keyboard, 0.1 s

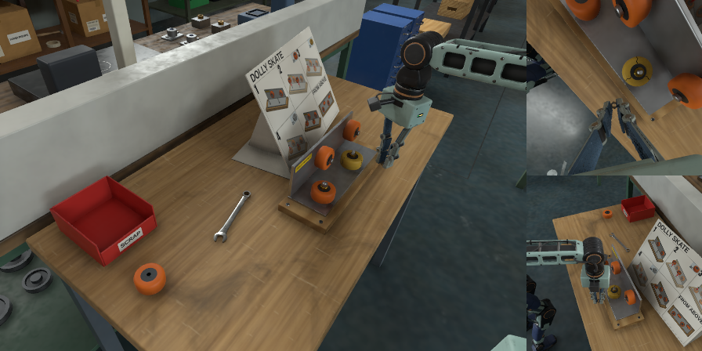R 341 535 713, 0 100 0, -52 0 86, 12. Camera 615, 3 65 76, 100 -5 0

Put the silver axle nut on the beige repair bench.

> d2 f11 s1 e3 x5
